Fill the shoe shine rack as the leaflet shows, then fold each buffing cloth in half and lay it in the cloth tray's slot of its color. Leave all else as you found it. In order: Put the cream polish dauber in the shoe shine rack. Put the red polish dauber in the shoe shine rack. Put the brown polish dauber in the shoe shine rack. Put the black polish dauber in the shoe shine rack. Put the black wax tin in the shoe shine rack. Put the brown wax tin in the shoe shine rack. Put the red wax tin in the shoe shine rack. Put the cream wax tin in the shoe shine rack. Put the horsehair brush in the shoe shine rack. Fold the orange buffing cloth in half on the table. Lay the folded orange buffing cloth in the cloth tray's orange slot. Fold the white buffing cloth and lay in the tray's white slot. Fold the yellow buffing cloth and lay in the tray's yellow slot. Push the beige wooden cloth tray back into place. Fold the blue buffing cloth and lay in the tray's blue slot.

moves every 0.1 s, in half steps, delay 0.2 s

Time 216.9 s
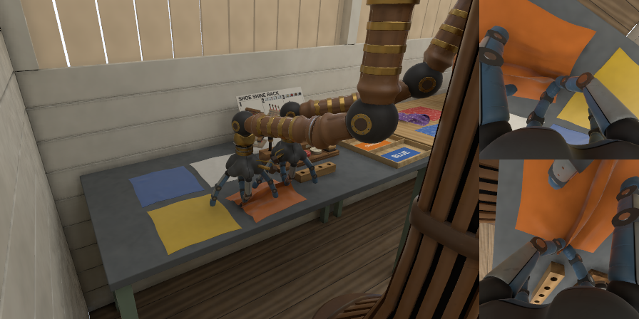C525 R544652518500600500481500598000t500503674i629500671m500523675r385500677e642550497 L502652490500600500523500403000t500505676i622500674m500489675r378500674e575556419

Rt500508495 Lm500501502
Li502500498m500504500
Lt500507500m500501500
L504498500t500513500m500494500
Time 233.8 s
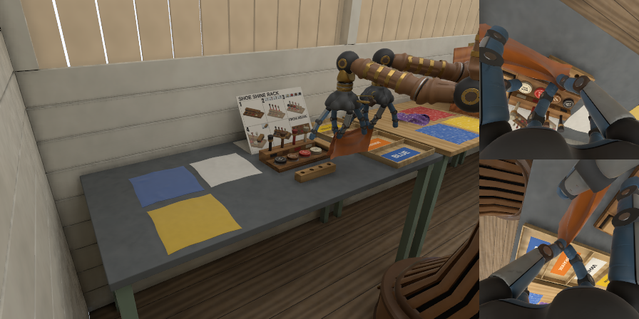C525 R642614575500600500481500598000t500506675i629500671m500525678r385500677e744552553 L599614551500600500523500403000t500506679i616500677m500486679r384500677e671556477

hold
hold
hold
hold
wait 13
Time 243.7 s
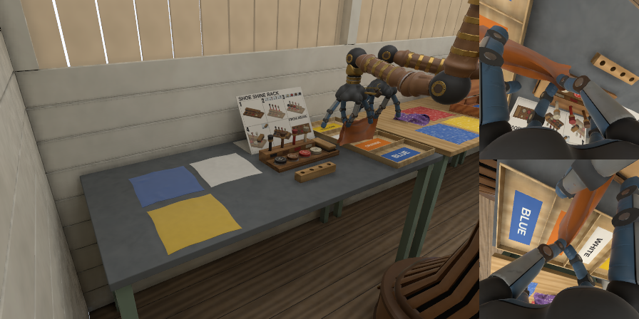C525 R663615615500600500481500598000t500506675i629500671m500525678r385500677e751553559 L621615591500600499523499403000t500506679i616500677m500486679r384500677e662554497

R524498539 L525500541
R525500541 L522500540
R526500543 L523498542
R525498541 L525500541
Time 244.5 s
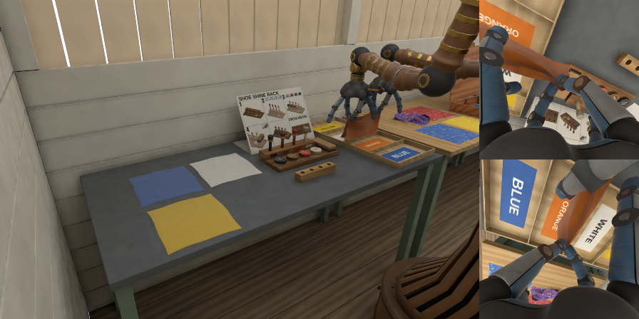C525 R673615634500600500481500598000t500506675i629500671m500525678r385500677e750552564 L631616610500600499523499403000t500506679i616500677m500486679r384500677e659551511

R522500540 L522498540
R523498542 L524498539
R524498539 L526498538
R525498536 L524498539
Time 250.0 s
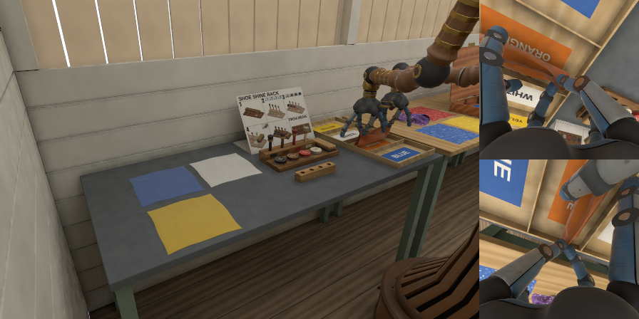C525 R697639646500600500481500598000t500506675i629500671m500525678r385500677e758553562 L654640623500600500523500403000t500506679i616500677m500486679r384500677e662548521

R509512483 L508512486
R507512484 L508512486
R509514483 L508512486
R509514483 L507512484
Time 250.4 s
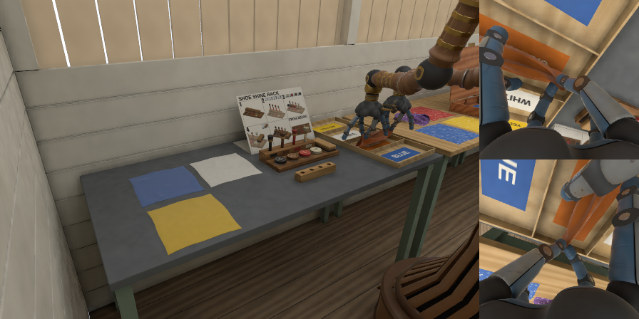C525 R699643642500600500481500598000t500506675i629500671m500525678r385500677e760554559 L656643620500600499523499403000t500506679i616500677m500486679r384500677e663549518

R509514483 L507512484
R507512484 L507512484
R509512483 L507512484
R508512482 L508512486
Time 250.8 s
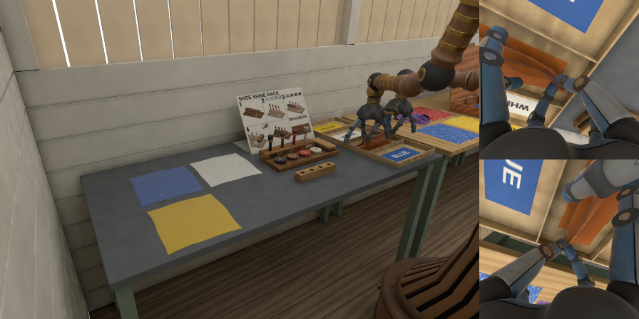C525 R701646639500600500481500598000t500506675i629500671m500525678r385500677e762555557 L658646618500600500523500403000t500506679i616500677m500486679r384500677e664550516

R508512482 L507510487
R507510487 L507510487
R506508490 L506508490
R504506491 L504506491
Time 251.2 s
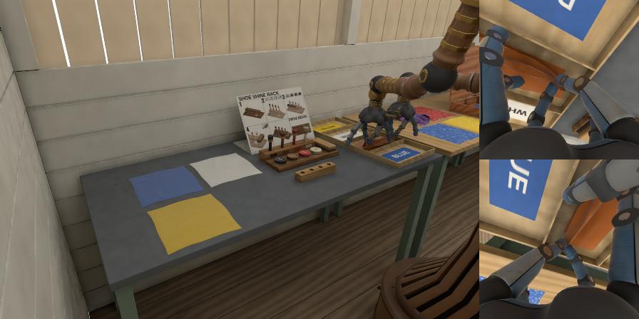C525 R703649636500600500481500598000t500506675i629500671m500525678r385500677e764555554 L659649615500600500523500403000t500506679i616500677m500486679r384500677e664551514

R503502494
R503500496
L501498497
hold
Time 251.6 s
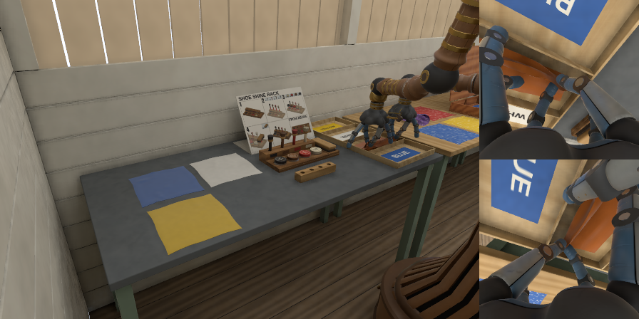C525 R703650635500600500481500598000t500506675i629500671m500525678r385500677e765555554 L660650614500600500523500403000t500506679i616500677m500486679r384500677e664551513

R501498497
hold
Rt500509495r499500500 Lt500490494
R502498495t500498500i505500497m500486492r492500497 L502500495t500498497i507500496m500506496r492500496
R504498491t500477505i510500493m500498498r480500489 L504500491t500518502i517500491m500491499r480500489
R505500488t500463504m500508501r477500486 L507500487t500525500i522500487m500481500r478500487
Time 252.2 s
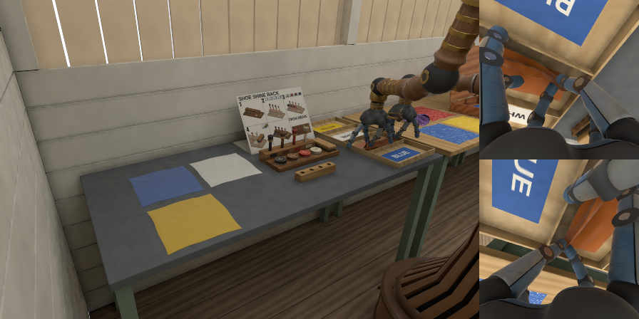C525 R704650634500600500481500598000t500504677i630500670m500524677r380500675e765555553 L660650613500600499523499403001t500507679i620500675m500487678r380500675e665551513

R507498487t500467502i515500488m500513504r481500487 L508498486i519500487m500479502r480500487
R509500483t500472502r487500490 L508498486t500513499i512500491r487500490
R508500486t500484500i508500493 L509500483t500511501i509500492m500494501
R508494489t500496500 L507498484t500511502
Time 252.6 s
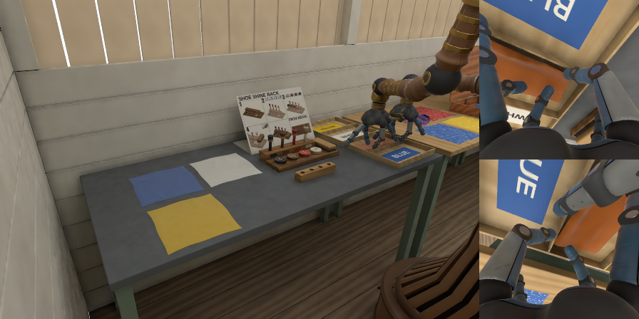C525 R705650632500600500481500598043t500469679i643500660m500532679r358500661e767555551 L661650611500600500523500403039t500527677i641500662m500468679r358500661e665552511

R506492490 L503492489t500505501i502500498
R504484491t500502501r499500499 L502482492t500499500r499500499
R503476494 L502478492
R503468496t500501500 L500468496i504500496
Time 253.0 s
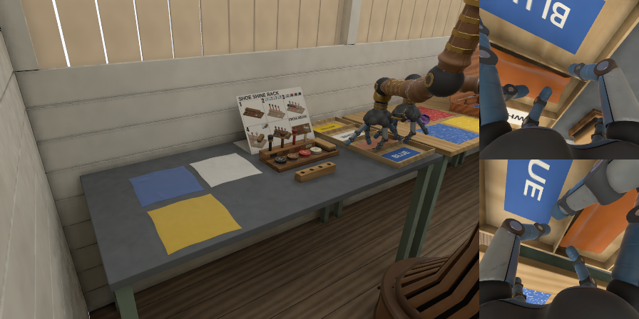C525 R706648630500600500481500598049t500465679i646500658m500534679r355500658e768556549 L663647609500600500523500403049t500535679i643500660m500466679r354500658e666552508

R502462495 L499460498t500499500
R501454497 L500452500
R499450498 L502450499i503500497
R500452500 L501454497
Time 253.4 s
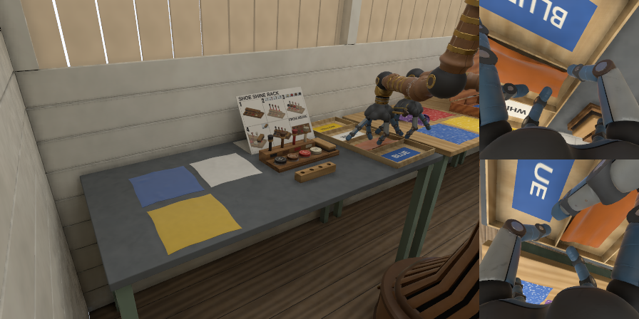C525 R707639630499600500481500598048t500466679i646500658m500534679r354500657e770556547 L663638609500600500523500403048t500534679i643500660m500466679r354500657e666553505

R499458498 L501460497
R497466499 L501468497i503500497
R497474499 L499476498
R499486498 L499486498
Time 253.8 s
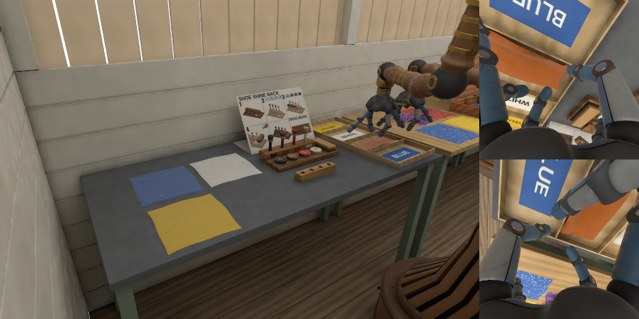C525 R706631630499600500481500598048t500466679i646500658m500534679r354500657e770556547 L663631609500600500523500403048t500534679i642500661m500466679r354500657e666553504

Li503500497
hold
Li503500497
Li503500497
Li503500497 B500504500
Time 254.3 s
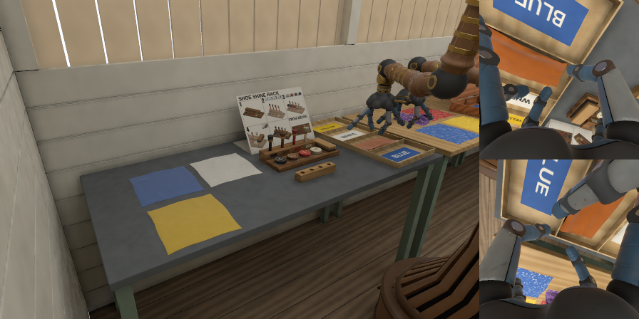C525 R706629630500600500481500598048t500466679i646500658m500534679r354500657e770556547 L663629609500600500523500403048t500534679i640500663m500466679r354500657e666553505

Li503500497 B500509500
Li503500497 B500515500
B501522500
Li505500496 B501529500
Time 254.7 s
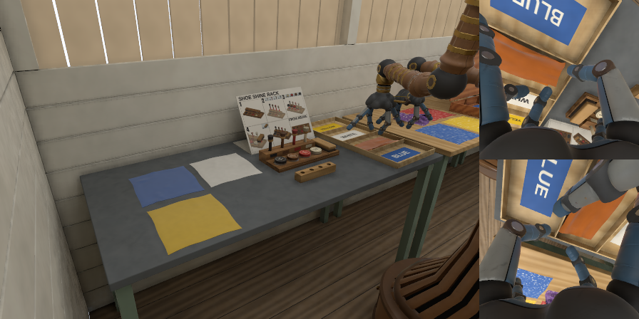C525 R703630628499600500481500598048t500466679i646500658m500534679r354500657e767556545 L659629607500600499523499403048t500534679i637500665m500466679r354500657e663553503

Li506500495 B501534500
B501539500
Li505500496 B501544500
Li505500496 B501549500
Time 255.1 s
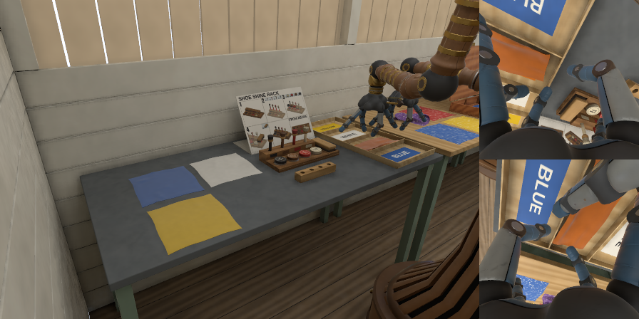C525 R690629621500600500481500598048t500466679i646500658m500534679r354500657e754556538 L647629600500600499523500403048t500534679i640500663m500466679r354500657e651553495

Li505500496 B501553500
Li504500497 B502557500
B502561500
B502564499
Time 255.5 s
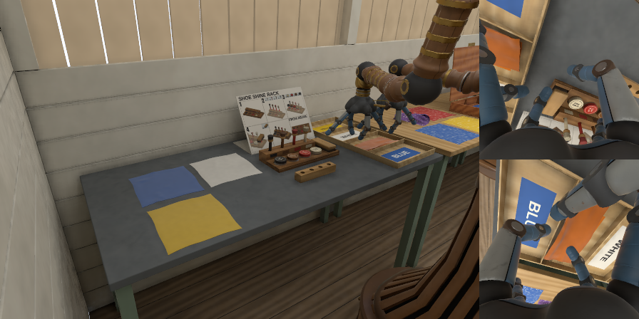C525 R671629609499600500481500598048t500466679i646500658m500534679r354500657e734556527 L627629588500600499523500403048t500534679i645500659m500466679r354500657e630553484

B501566499
B501567500
B502568500
B502569500
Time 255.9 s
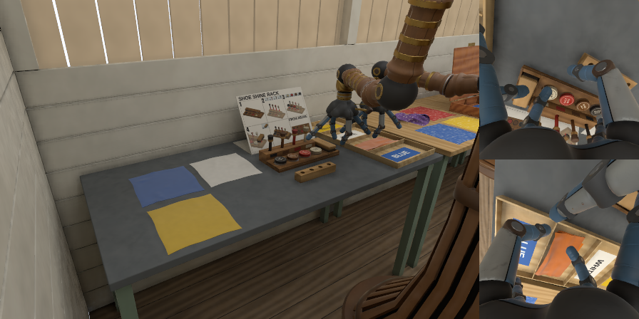C525 R645630595500600500481500598048t500466679i646500658m500534679r354500657e709556512 L602629574500600499523500403048t500534679i645500658m500466679r354500657e605553470

B502569500
B502568500
B502566500
B501565500
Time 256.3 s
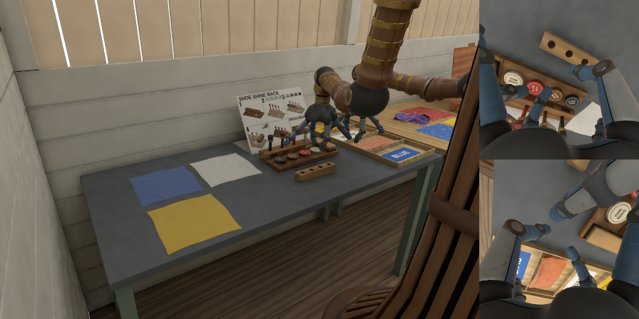C525 R616630578500600500481500598048t500466679i646500658m500534679r354500657e683556497 L572629557500600500523500403048t500534679i645500658m500466679r354500657e579553455

B501562500
B501559500
R502498499 B502555500
B502551500
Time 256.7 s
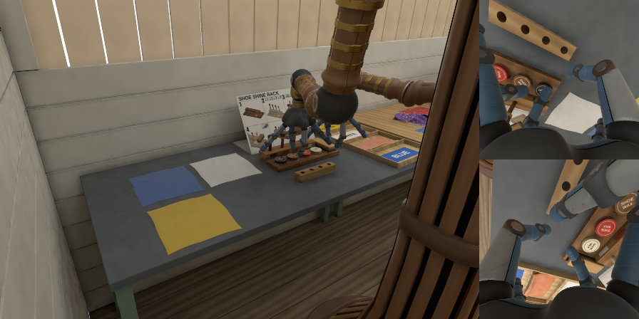C525 R595629566500600500481500598048t500466679i646500658m500534679r354500657e659556483 L551629545500600500523500403048t500534679i645500658m500466679r354500657e555553441

B501547500
B501542500
B501536500
B501530500
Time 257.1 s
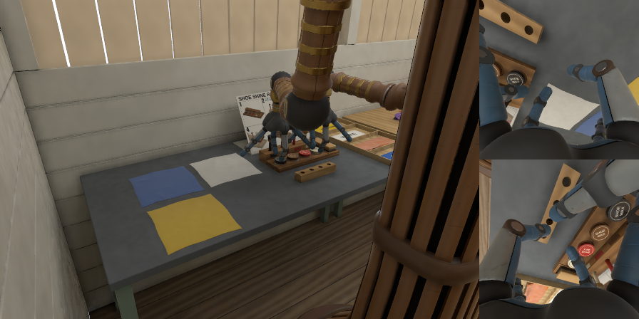C525 R576629556500600500481500598048t500466679i646500658m500534679r354500657e640556473 L533629534500600500523500403048t500534679i645500658m500466679r354500657e537553430

B500525500
B500519500
B500512499
B500505500
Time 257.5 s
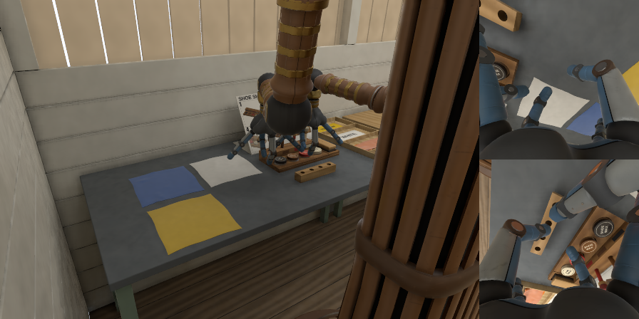C525 R567629550500600500481500598048t500466679i646500658m500534679r354500657e631556467 L523629529500600500523500403048t500534679i645500658m500466679r354500657e527553425

hold
hold
hold
hold
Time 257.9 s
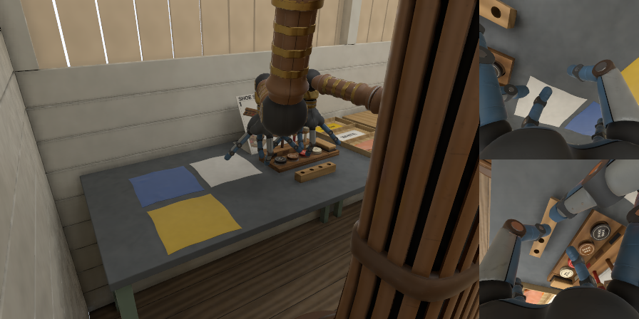C525 R566629549500600500481500598048t500466679i646500658m500534679r354500657e629556466 L522629528500600500523500403048t500534679i645500658m500466679r354500657e526553424

hold
R496490497 L492498493t500501500m500499500
R497482499t500496500m500504500 L483496491t500504500m500496500
R497472504 L472494486
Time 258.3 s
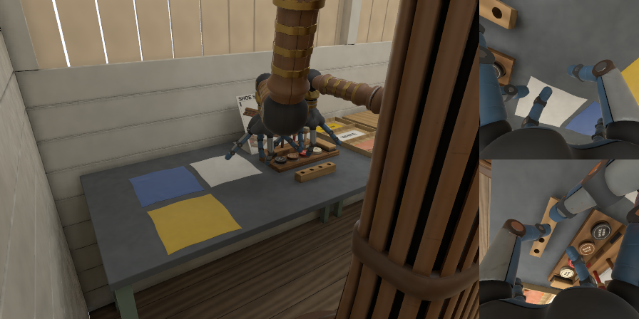C525 R566629549500600500481500598048t500466679i646500658m500534679r354500657e629556467 L522629528500600500523500403048t500534679i645500658m500466679r354500657e526553424

R498464505 L461492483
R493458508 L452488479
R487456514 L446488477
R481464524 L443490477
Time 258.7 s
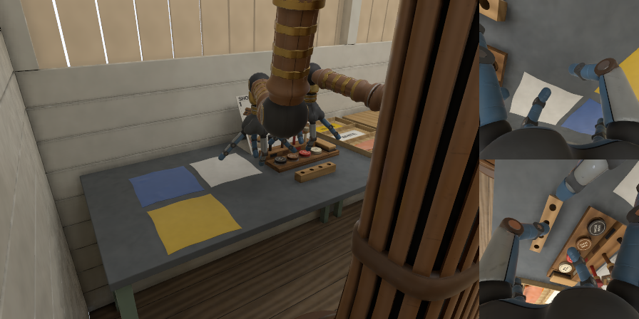C525 R565621551499600500481500598056t500462679i646500658m500538679r354500657e628556468 L514627525500600500522500403055t500538679i645500658m500462679r354500657e525554421

R475472533 L445490476
R474482535500496500500 L446490477500498500500
R473486538500490500500 L446488477500494500500
R474490540500482500500 L447488475498488501500
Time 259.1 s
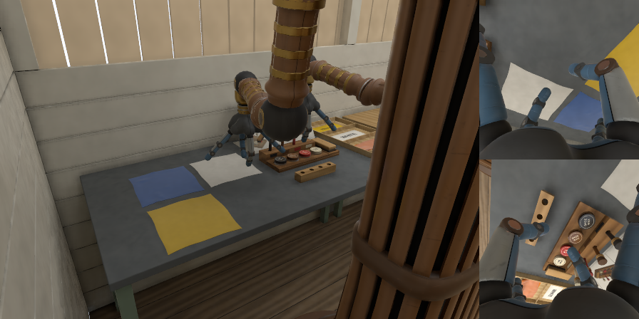C525 R559615559500600500479500598056t500462679i646500658m500538679r354500657e622555475 L500625519501600500524500403056t500538679i645500658m500462679r354500657e524554418

R474494540500476500500 L447488475499482503500
R473496538500474500500 L446488477501480502500
R470496537503474501500 L445488480500482500500
R467496535503474501500 L444488486500482500500
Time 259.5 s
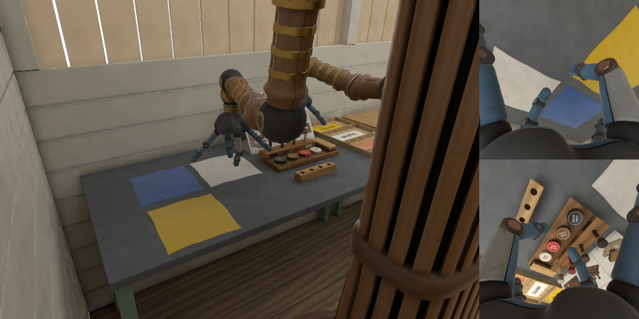C525 R554614567500600499464501593056t500462679i646500658m500538679r354500657e615552484 L489623515500600500534500406056t500538679i645500658m500462679r354500657e523555416

R462496530500474500500 L444486494500482500500
R460496527500474500500 L447486507498482501500
R459496525503474501500 L449486519499482503500
R458498519503474501500 L454486533501482502500
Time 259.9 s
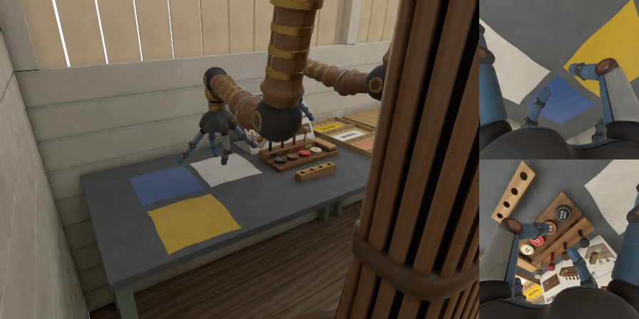C525 R544614575500600499443501582056t500462679i646500658m500538679r354500657e609549492 L475620515500600500549500413056t500538679i645500658m500462679r354500657e520554419

R456498515501474502500 L459484541500482500500
R453498510500478500500 L465486545500482500500
R451498507500484500500 L471488546501482502500
R451498507501490502500 L473490550501486502500
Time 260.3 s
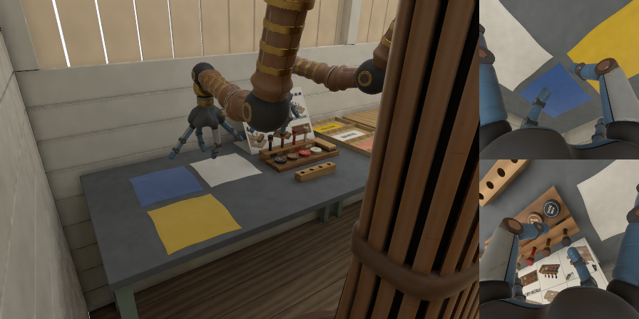C525 R535614578501600500430501572056t500462679i646500658m500538679r354500657e602545499 L467618523501600500559499419056t500538679i645500658m500462679r354500657e514551430

R452498504 L474488551501492502500
R452498504 L476488552
R452498504 L479490553
R454496503 L482490554502500499500
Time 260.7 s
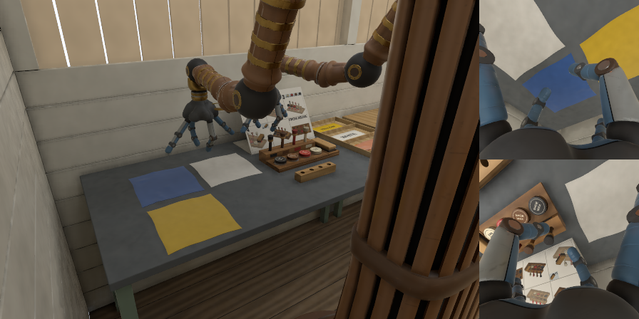C525 R524614580500600500427500569056t500462679i646500658m500538679r354500657e595541504 L461616534500600500565500424056t500538679i645500659m500462679r354500657e509546441

R454496503 L487490555
R452496504 L495492558
R454496503 L503494555501500502500
R461496504 L507494546
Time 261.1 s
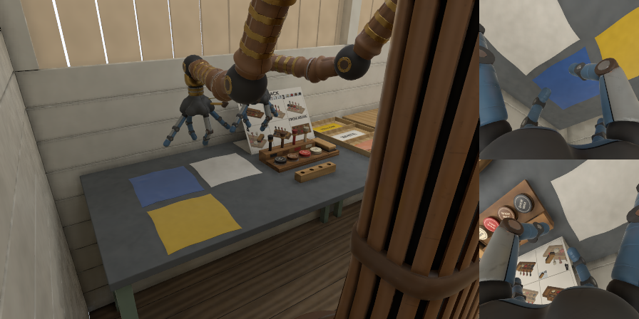C525 R511614581500600500427501569056t500462679i646500658m500538679r354500657e588536508 L457615549501600500565499424056t500538679i645500659m500462679r354500657e504539453

R471496502 L509496536
R481496499 L509498525
R489498497 L506496515
R495496498
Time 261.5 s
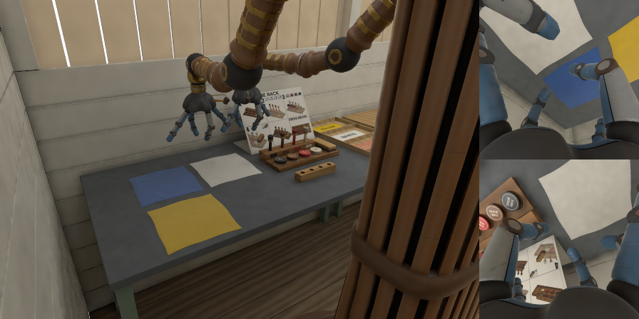C525 R505614582500600500427500569056t500462679i646500658m500538679r354500657e582531511 L459614556500600500565500424056t500538679i645500659m500462679r354500657e502534461

hold
hold
L502498499
hold
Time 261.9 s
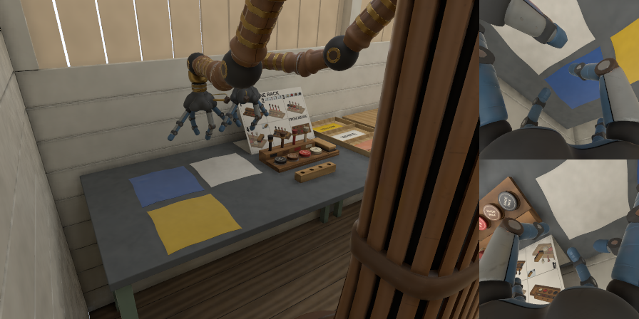C525 R504614582500600500427500569056t500462679i646500658m500538679r354500657e581530512 L459614557500600500565500424056t500538679i645500659m500462679r354500657e502533461

hold
R503500498 L503498498
R506500499 L504498500
hold
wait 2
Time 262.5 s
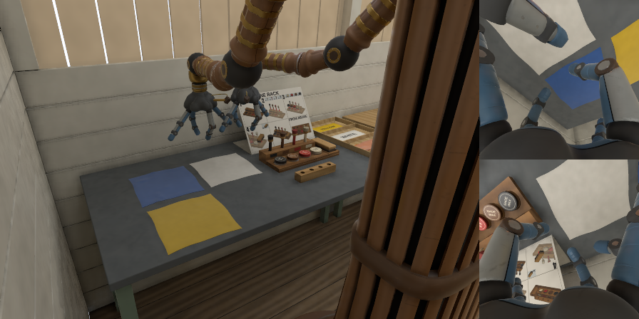C525 R505614582500600500427500569056t500462679i646500658m500538679r354500657e582531512 L459614557500600500565500424056t500538679i645500659m500462679r354500657e502533462

R502500499 L502500499
R502508499e490502508 L502510499e496504509
R501522497e492518507 L503522496e496520509
R503536496e492530507 L503534496e496530509
R502544499e493530508 L502544499e494530510
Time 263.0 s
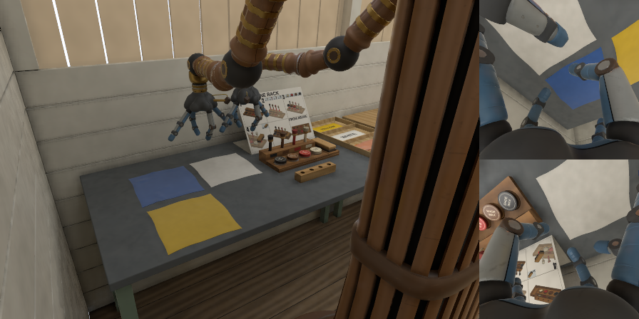C525 R505617582500600500427500569056t500462679i646500658m500538679r354500657e581533512 L459617557500600500565500424056t500538679i645500659m500462679r354500657e502536462

R502548499e491530509 L502548499e494530510
R502542499e493532508 L501542497e496532509
R503540496e492532507 L501540497e496532509
R503536496e494532506 L503536496e496532509
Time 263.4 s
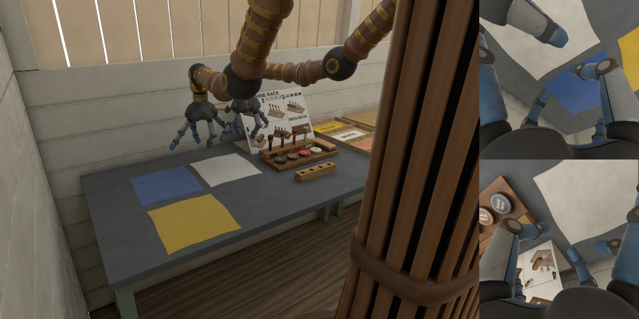C525 R505626583500600500427500569056t500462679i646500658m500538679r354500657e581542512 L459627557500600500565500424056t500538679i645500659m500462679r354500657e502545462

R503536498e493532508 L503534496e496532509
R503536498e493532508 L502536499e496532509
R502536499e493532508 L502538499e494532510
R502538499e493532508 L502540499e494532510
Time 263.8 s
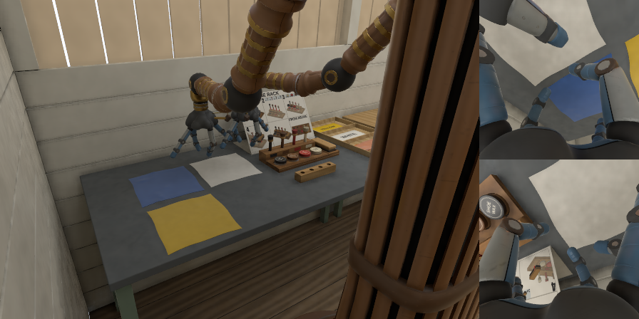C525 R505635582500600500427500569056t500462679i646500658m500538679r354500657e581551512 L459635557500600500565500424056t500538679i645500659m500462679r354500657e502553462

R502538499e492532507 L501538497e496534509
R501538497e492532507 L501536497e496534509
R501538497e493532508 L503536498e496534509
R503534498e495534507 L503536498e496534509
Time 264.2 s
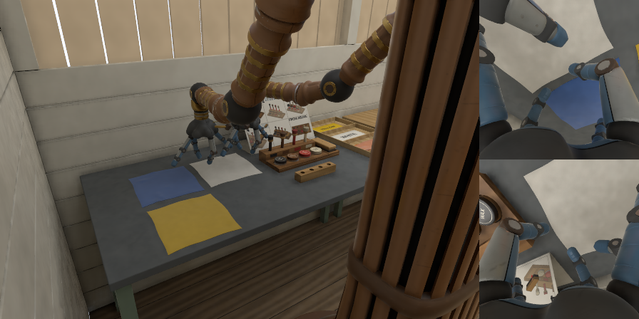C525 R505644582500600500427500569056t500462679i646500658m500538679r354500657e581560512 L459644557500600500565500424056t500538679i645500659m500462679r354500657e502562462

R503526498e496534505 L502528499e495534507
R502514499e494520506 L501514497e495520507
hold
hold
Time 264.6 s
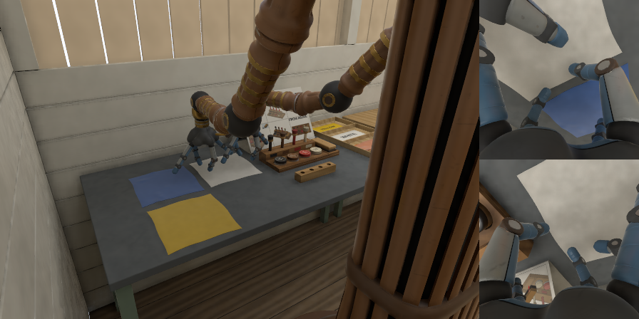C525 R505651582500600500427500569056t500462679i646500658m500538679r354500657e582568511 L459652557500600500565500424056t500538679i645500659m500462679r354500657e502571462

R503500496
hold
hold
R501502497 L502502499
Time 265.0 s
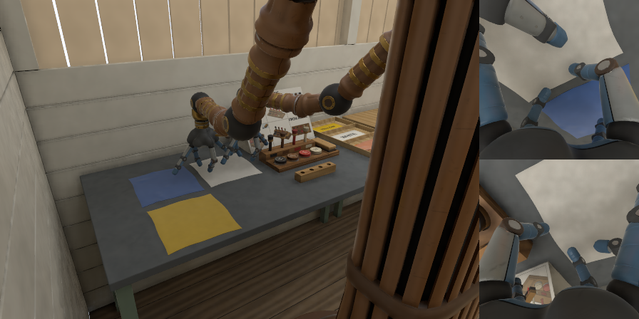C525 R505651582500600500427500569056t500462679i646500658m500538679r354500657e581568511 L459652557500600500565500424056t500538679i645500659m500462679r354500657e502571462

R500506496 L501504497
R497510495 L498508497
R496512493 L497512495
R496512493 L498512497
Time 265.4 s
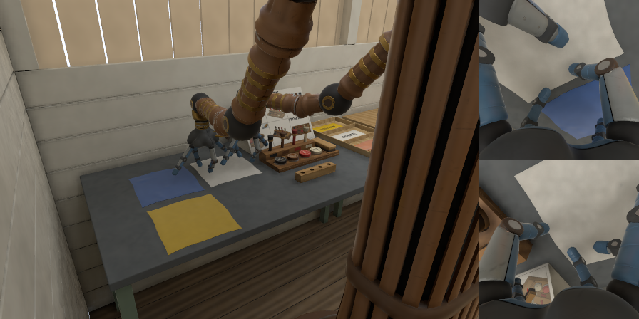C525 R505653582500600500427500569056t500462679i646500658m500538679r354500657e581568512 L459653557500600500565500424056t500538679i645500659m500462679r354500657e502570462

R497512495 L500510496
R498508497 L500506496
R500504496
L501500497
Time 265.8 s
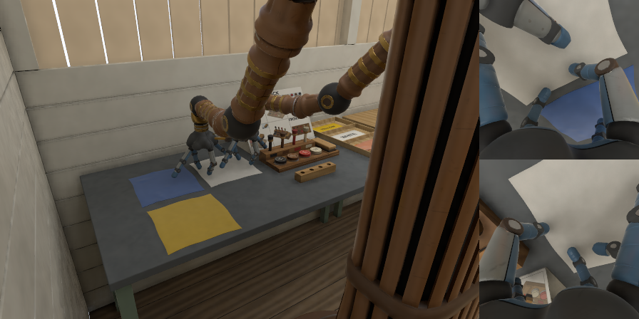C525 R503656581500600500427500569056t500462679i646500658m500538679r354500657e580567512 L458655557500600500565500424056t500538679i645500659m500462679r354500657e501570462

hold
R502498499
hold
L503498498
